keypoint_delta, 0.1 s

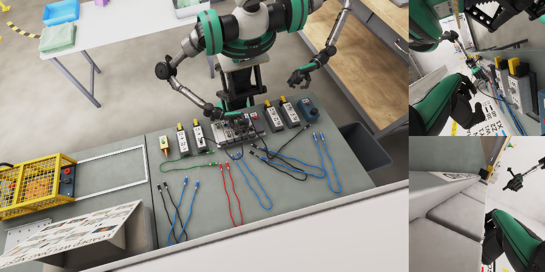R 129 914 487, 52 26 -81, 85 -3 53, 2, tips 15 34 107, 18 58 108, 6 46 62, -10 44 56, -22 42 51. L 403 825 667, -21 42 -88, 97 0 -24, 12, tips 17 -28 106, 17 -66 108, 6 -44 74, -10 -40 66, -21 -39 59. Base. Camera 992, -8 89 45, 100 9 0

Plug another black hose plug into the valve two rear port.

R500507503504502503497503499t506517490i504485490m500500500r500500500l500500500 L500500500505500498496500500t500500500i500500500m500500500r500499500l500500499 B500500500
